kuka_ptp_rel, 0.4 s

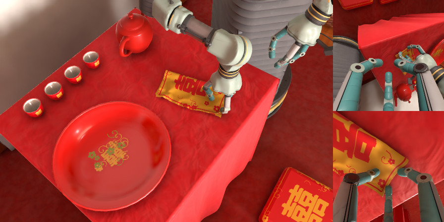R joints 92 41 -101 91 -121 101 138, 535 -262 16, -3 -5 -100, 50 87 -6, 47, tips 0 -32 147, 27 16 146, -28 16 146. L joints 94 14 -84 94 -110 85 28, 499 -90 143, 7 -42 -90, 88 -40 25, 30, tips 0 23 147, 20 -12 146, -20 -12 147. Torso joints 190. Camera 1092 -439 831, -55 -1 -83, 10 99 -7

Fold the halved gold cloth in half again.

R: PTP_REL {A1 -0.14, A2 0.62, A3 -0.07, A4 0.22, A5 -0.06, A6 -0.22, A7 -0.27}
R: GRIP(38.4)
R: SET_thumb({thumb_x 0.0, thumb_y 4.7, thumb_z 0.8})
R: SET_index({index_x -2.2, index_y -1.6, index_z -0.3})
R: SET_middle({middle_x 3.1, middle_y -1.3, middle_z -0.5})
L: PTP_REL {A1 -0.01, A2 -0.06, A3 -0.01, A4 -0.13, A5 0.03, A6 0.01, A7 -0.08}
L: GRIP(30.3)
